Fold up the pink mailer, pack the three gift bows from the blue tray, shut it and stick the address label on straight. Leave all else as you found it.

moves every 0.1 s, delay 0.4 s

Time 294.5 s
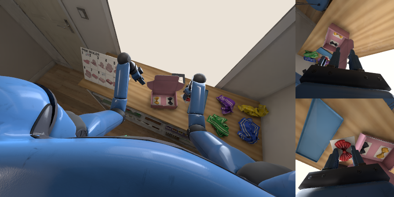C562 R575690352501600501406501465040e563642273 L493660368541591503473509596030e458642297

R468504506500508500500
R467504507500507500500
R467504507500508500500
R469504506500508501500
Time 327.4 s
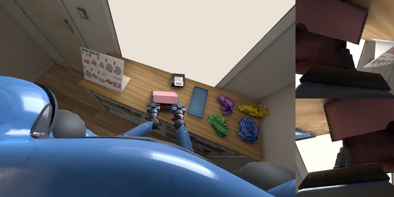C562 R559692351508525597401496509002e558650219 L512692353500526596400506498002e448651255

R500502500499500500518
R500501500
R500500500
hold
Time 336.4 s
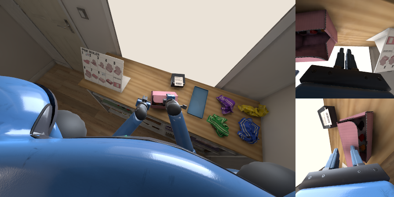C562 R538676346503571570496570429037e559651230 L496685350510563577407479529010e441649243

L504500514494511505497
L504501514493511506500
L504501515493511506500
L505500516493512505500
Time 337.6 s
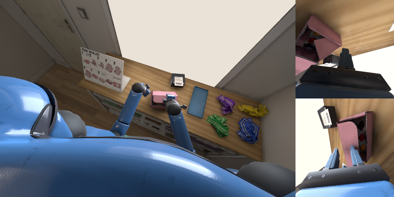C562 R538676346503571570496570429037e559651230 L501686368524586545441476577000e458650271

L515503513495513502500
L518504512495512502500
L520505511495512502500
L521506510494513502500
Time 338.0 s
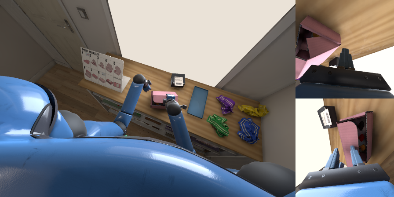C562 R538676346503571570496570429037e559651230 L505687374527591532458481589000e462647284

L521506509494513503500
L521506507495513503500
L521506503496512502500
L520506501496509502500
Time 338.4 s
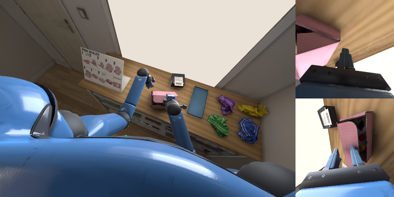C562 R538676346503571570496570429037e559651230 L513689380529594519477488597000e468641297

L522507499497507502500
L526508498498505502500
L527510497499503502500
L526512496499502502500
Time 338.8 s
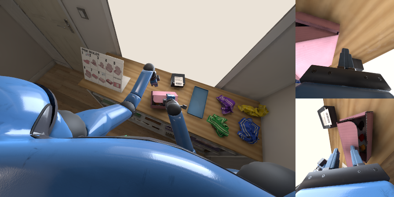C562 R538676346503571570496570429037e559651230 L522692382528596506496495600000e474634307

L522514495499502502500
L516516496499502502500
L510518496
L505517496
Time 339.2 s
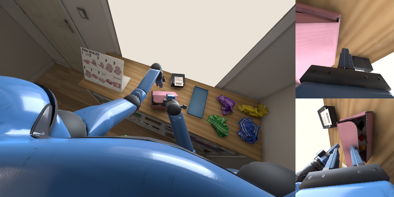C562 R538676346503571570496570429037e559651230 L532696382525597501502498600000e480629311

L503513496
L501509498
L500505499
hold
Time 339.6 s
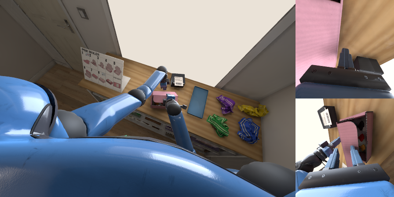C562 R538676346503571570496570429037e558651230 L539704380522597499505500600000e487621316

hold
L500500500
hold
hold
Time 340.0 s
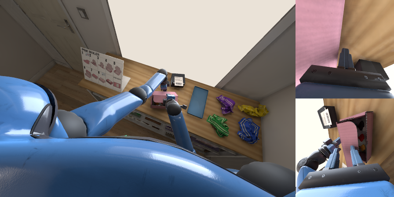C562 R538676346503571570496570429037e559651230 L540708379522597499505500600000e488620316

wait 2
R499501501500500500504
R499502501501499500500
R499503501
R499505501
R499506501
R500505501500500500497
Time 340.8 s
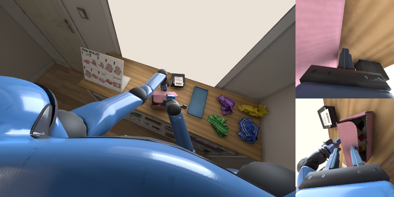C562 R538676346503571570496571429037e559651230 L540708379523597499505500600000e488620316

R500505501
R500506501
R500506502
R500505502
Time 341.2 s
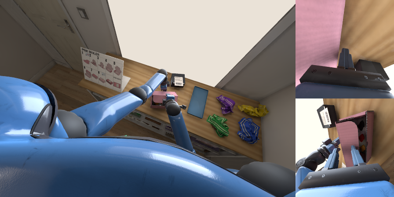C562 R538678347502570571497571430040e559651230 L540708379523597499505500600000e488620316

R500505502
R500505502
R500506502
R500506502
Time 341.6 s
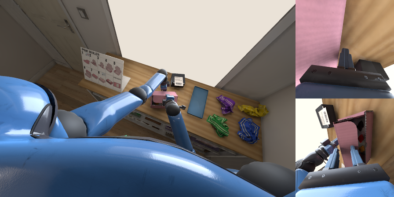C562 R538681347502570571497571430037e559651230 L540708379523597499505500600000e488621317

R500506502
R500506502
R500506502
R500506502
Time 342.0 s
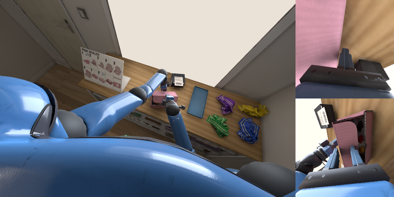C562 R538683348502570571497571430037e558651230 L540708379523597499505500600000e488621317

R500506502
R500506502
R500507502
R500507502
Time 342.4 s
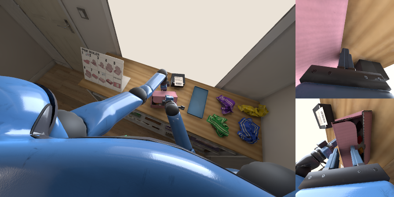C562 R538685349502571571497571430037e558651230 L540708379523597499505500600000e488620317

R500506501
R500505501
R500505500
hold
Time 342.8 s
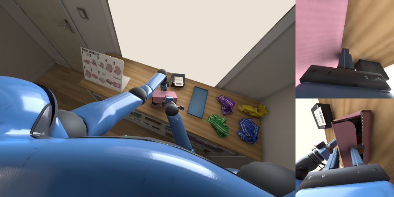C562 R538688349502571571497571429037e558651231 L540708379523597499505500600000e488620317

R500502501
hold
hold
hold
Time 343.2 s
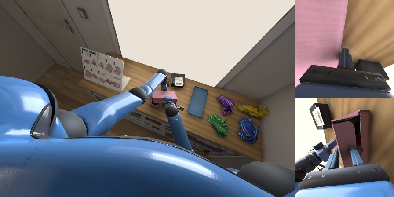C562 R538690349502571571497571429037e558651230 L540708379523597499505500600000e488620317

hold
R501501501
R501502501
R501503501
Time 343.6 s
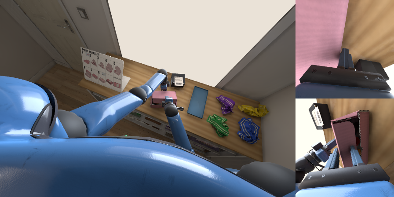C562 R538690349502571571497571429037e558651230 L540708379523597499505500600000e488620317

R501504501
R501505501500501499500
R502505501
R502505502
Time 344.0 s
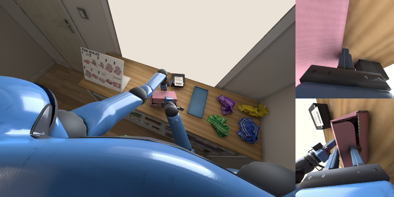C562 R538691349502571571497571429037e558651230 L540708379523597499505500600000e488620317

R501506501501500500504
R500506500
R500505498500500499500
R500504498498500499500
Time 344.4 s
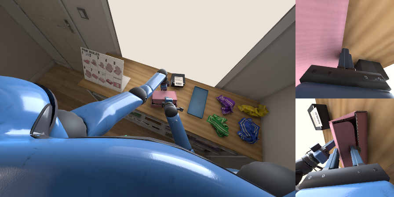C562 R538693349503571570497570429038e558651230 L540708379523597499505500600000e488620317

R501504499496500500500
R501503499495500501500
R500503499494501501500
R500503498493500500500
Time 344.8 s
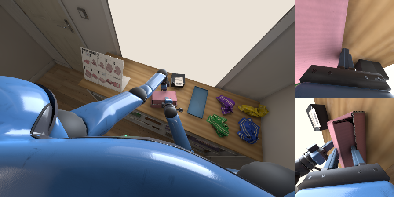C562 R538695348503571570497570429042e559651230 L540708379523597499505500600000e488620317

R500504497492500500500
R500504498492500500500
R500504497493500501504
R500504497493500501500
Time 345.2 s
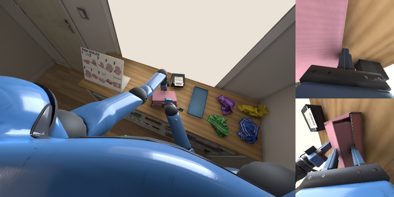C562 R538696347503577564496564423042e558651232 L540708379523597499505500600000e488620317

R500503497492500500503
R500502498492500500500
R500504497493500501500
R500504497493500501500
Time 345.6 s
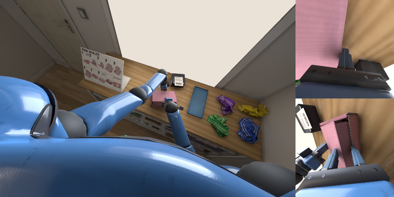C562 R538697346502583555496556417047e557651236 L540708379522597499505500600000e488620316

R500504497493500500500
R500504497493500500505
R500504497493500500503
R500505497492500500500
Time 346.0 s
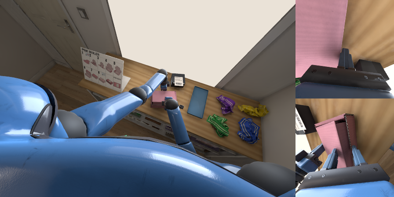C562 R538698345502589546496546412046e556651240 L540708379522597499505500600000e488620316

R500506498492500501504
R500505499494500501500
R500506499494500500500
R500506499495501500500
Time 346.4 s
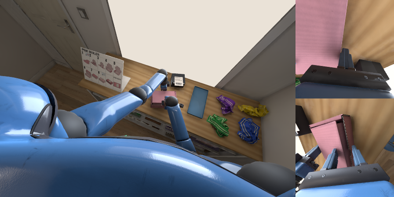C562 R538700344502593537496537407051e555650244 L540708379522597499505500600000e488620316

R500505500
R500505500498500500500
R500504500
hold
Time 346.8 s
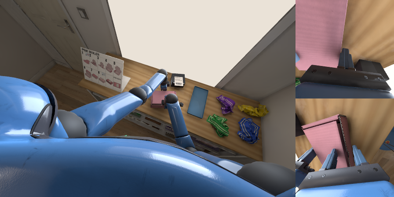C562 R538702343501596529495529404049e554650248 L540708379522597499505500600000e488621316

R500502500499500500500
hold
hold
hold
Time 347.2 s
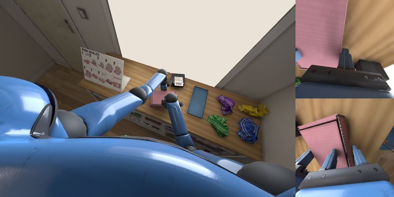C562 R538703343501596527495527404050e554650249 L540708379522597499505500600000e488620317

R500498500 L500499501
R500495500500500500503 L500497502
R500491499 L500493502
R500487499500500500495 L500490502
R501483499501500500500 L500487502
